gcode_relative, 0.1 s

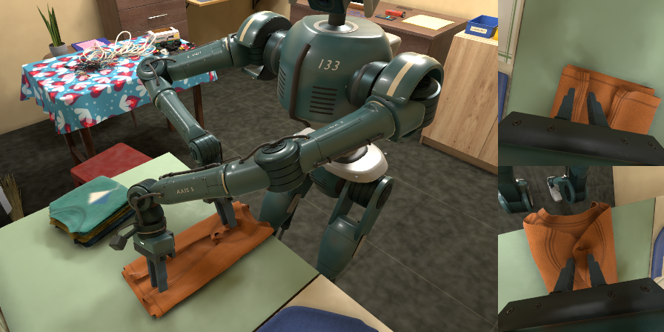R 340 -35 35, 0 40 -92, -1 92 40, 24. L 576 4 28, 23 38 -90, 5 -93 -38, 24. Base. Camera 747 508 738, -52 -59 -61, -75 66 -1

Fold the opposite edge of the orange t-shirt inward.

T1 G91 G1 X0.1 Y0.7 Z6.3 A-1.3 B-0.1 C0.0 S24.4
T2 G91 G1 X-0.1 Y-1.5 Z5.3 A-0.8 B0.1 C0.0 S23.9
